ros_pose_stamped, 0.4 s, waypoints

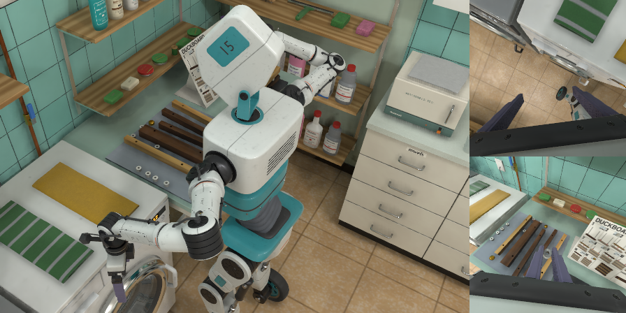R 405 -323 1129, 59 27 -76, 42 -91 0, 21. L 150 517 947, 0 0 -100, 64 -77 -1, 128. Base. Camera -519 990 2254, 38 -60 -71, -82 -57 5
right_pose: {position: {x: 0.4046, y: -0.3231, z: 1.1286}, orientation: {x: -0.917, y: -0.201, z: -0.336, w: 0.074}}
right_gripper: {position: 0.0206}
left_pose: {position: {x: 0.1496, y: 0.5172, z: 0.9474}, orientation: {x: -0.939, y: -0.343, z: 0.001, w: 0.003}}
left_gripper: {position: 0.1280}
base: {forward: 0.0000, left: 0.0000, turn_left: 0.000}

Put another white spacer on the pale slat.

right_pose: {position: {x: 0.3702, y: -0.4159, z: 1.1822}, orientation: {x: -0.938, y: -0.041, z: -0.343, w: 0.012}}
right_gripper: {position: 0.0004}
left_pose: {position: {x: 0.1495, y: 0.5173, z: 0.9469}, orientation: {x: -0.939, y: -0.343, z: 0.001, w: 0.002}}
base: {forward: -0.0001, left: 0.0000, turn_left: 0.000}
